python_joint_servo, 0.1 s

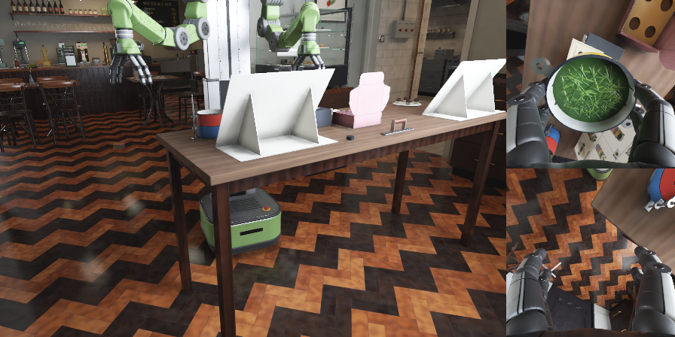R joints 46 4 59 53 115 154 21, 409 -535 1052, 0 0 -100, 67 74 0, 126, tips 18 -74 147, 18 74 147, -18 74 147, -18 -74 147. L joints 0 -23 74 64 113 155 -35, 462 195 1035, 0 1 -100, 86 51 0, 111, tips 19 64 147, 18 -63 147, -18 -63 147, -18 64 147. Torso joints 834. Base. Camera 1781 -541 1160, -88 32 -34, 34 94 -2
right.servo_j([0.801, 0.066, 1.026, 0.924, 2.000, 2.693, 0.367])
right.gripper.move(0.126)
right.move_thumb(0.018, -0.074, 0.147)
right.move_index(0.018, 0.074, 0.147)
right.move_middle(-0.018, 0.074, 0.147)
right.move_ring(-0.018, -0.074, 0.147)
left.servo_j([-0.008, -0.394, 1.291, 1.120, 1.973, 2.712, -0.617])
left.gripper.move(0.111)
left.move_thumb(0.019, 0.064, 0.147)
left.move_index(0.018, -0.063, 0.147)
left.move_middle(-0.018, -0.063, 0.147)
left.move_ring(-0.018, 0.064, 0.147)
torso.move(0.834)
base.move(0.000, 0.000, 0.000)

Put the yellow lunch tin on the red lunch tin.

right.servo_j([0.802, 0.067, 1.025, 0.924, 2.002, 2.693, 0.367])
left.servo_j([-0.176, -0.365, 1.320, 1.070, 1.971, 2.727, -0.665])
left.gripper.move(0.096)
left.move_thumb(0.017, 0.032, 0.149)
left.move_index(0.021, -0.011, 0.144)
left.move_middle(-0.015, -0.011, 0.143)
left.move_ring(-0.015, 0.017, 0.146)
